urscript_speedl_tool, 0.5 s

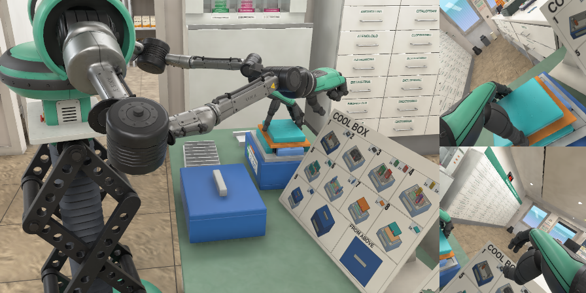R 264 312 946, 43 81 40, 64 -58 50, 36, tips 15 21 124, 24 73 126, 6 72 125, -10 41 66, -22 39 60. L 204 483 1219, 1 100 -7, -99 0 -12, 96, tips 14 11 123, 20 -102 125, 4 -101 125, -12 -101 122, -28 -96 107. Base. Camera 630, 0 41 91, 100 -1 0

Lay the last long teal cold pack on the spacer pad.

speedl(in_tool([0.025, -0.056, -0.173, 0.71, -0.02, 0.11]), a=5) # right
rq_move(159) # right
set_thumb([0.000, 0.000, 0.000]) # right
set_index([0.000, 0.000, 0.000]) # right
set_middle([0.000, 0.000, 0.000]) # right
set_ring([0.000, 0.000, 0.000]) # right
set_little([0.000, 0.000, 0.000]) # right
speedl(in_tool([0.000, 0.000, 0.000, 0.00, 0.00, 0.00]), a=5) # left
rq_move(37) # left
set_thumb([0.000, 0.000, 0.000]) # left
set_index([0.000, 0.000, 0.000]) # left
set_middle([0.000, 0.000, 0.000]) # left
set_ring([0.000, 0.000, 0.000]) # left
set_little([0.000, 0.000, 0.000]) # left
set_base([0.000, 0.000, 0.000])
